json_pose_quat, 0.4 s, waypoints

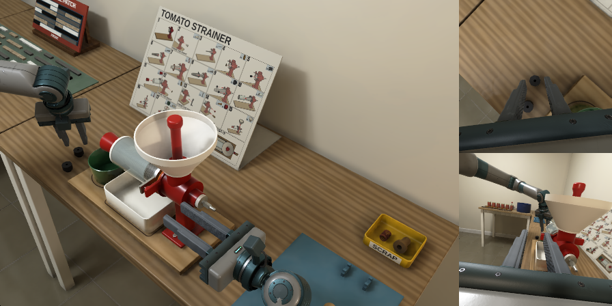R 488 -53 218, 0 100 -1, 100 0 0, 35. L 584 471 67, 23 27 -93, 77 -63 1, 39. Base. Camera 93 -508 888, 58 49 -65, 65 -76 2
{"right": {"position": [0.488, -0.053, 0.218], "rotation": [0.498, -0.504, -0.500, -0.498], "gripper": 0.035}, "left": {"position": [0.584, 0.471, 0.067], "rotation": [0.075, -0.889, -0.421, -0.164], "gripper": 0.039}, "base": [0.000, 0.000, 0.000]}

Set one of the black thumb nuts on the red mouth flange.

{"right": {"position": [0.487, -0.053, 0.218]}, "left": {"position": [0.587, 0.479, 0.016], "rotation": [0.082, -0.890, -0.412, -0.175]}}
